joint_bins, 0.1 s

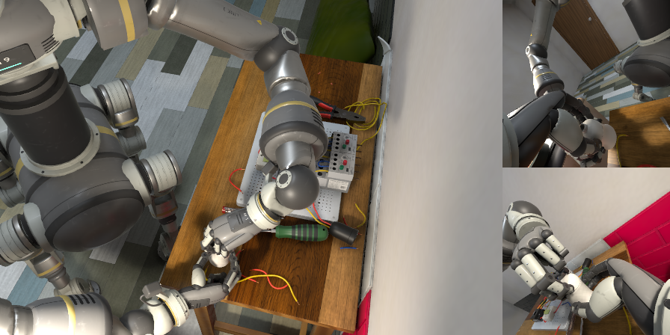R joints 101 6 -126 66 -144 -39 -58, 546 187 667, -72 69 -11, 70 70 -16, 29, tips 15 18 104, 20 59 105, 4 59 105, -9 36 47, -18 35 43. L joints 53 54 -33 105 103 -75 -79, 539 193 700, -6 -21 -98, 21 95 -22, 29, tips 13 -13 104, 20 -54 105, 5 -55 106, -9 -35 50, -18 -34 45. Torso joints 104. Camera 880 55 1445, -50 30 -81, 52 86 0

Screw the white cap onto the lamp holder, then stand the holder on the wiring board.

129 124 124 121 125 120 133 45 127 129 128 128 128 128 128 128 128 128 128 128 128 128 128 138 122 121 121 127 107 104 47 127 128 128 128 128 128 128 128 128 128 128 128 128 128 128 128
